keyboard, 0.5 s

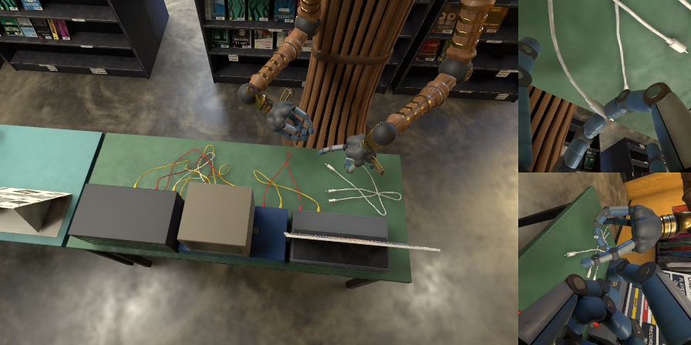R 165 1081 663, 83 40 -40, -18 -49 -86, 0, tips 0 15 156, 17 0 178, 0 -24 111, -17 0 179. L 341 1189 599, -21 97 15, -22 10 -97, 6, tips 0 12 161, 116 0 177, 0 -13 161, -115 0 177. Base. Camera 2061, -2 91 41, 100 3 0

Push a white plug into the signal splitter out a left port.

R> d29 f14 s14 thumb 0 1 -4 L> d9 r4 s14 i6 q16 j4 x6
